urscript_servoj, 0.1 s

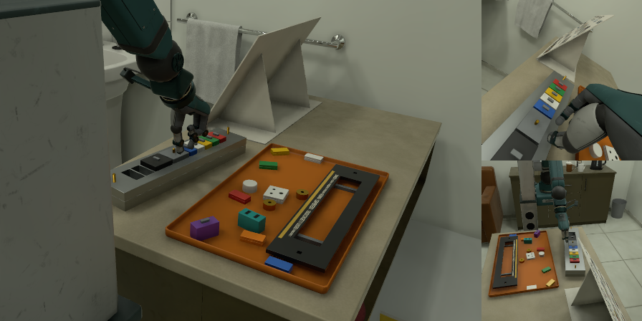R joints 89 29 109 5 14, 88 -580 77, 15 -2 -99, -19 -98 -1, 6, tips 15 31 124, 16 62 125, 6 43 74. Torso joints 559. Base. Camera -416 174 475, 40 -81 -43, -88 -47 6
servoj([1.5620, 0.5060, 1.9047, 0.0802, 0.2464])
rq_move(239)
set_thumb([0.015, 0.031, 0.124])
set_index([0.016, 0.062, 0.125])
set_middle([0.006, 0.043, 0.074])
set_torso([0.559])
set_base([0.000, 0.000, 0.0000])

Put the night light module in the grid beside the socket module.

servoj([1.5659, 0.4992, 1.9167, 0.0749, 0.2469])
rq_move(187)
set_thumb([0.015, 0.015, 0.124])
set_index([0.015, 0.078, 0.125])
set_base([0.000, 0.000, -0.0001])
